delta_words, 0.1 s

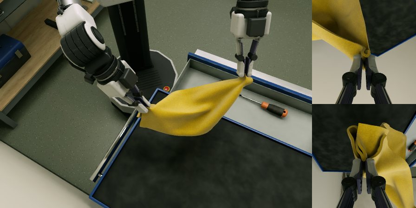R -63 548 297, 46 87 -18, 36 0 93, 4. L 191 487 357, 2 84 -54, 100 1 5, 4. Camera 1766, -5 88 48, 100 5 0

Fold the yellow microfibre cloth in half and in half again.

R left 1 down 35 away 1 tipaway 1 ccw 1 close 4 L left 1 down 30 away 4 tipaway 1 close 4
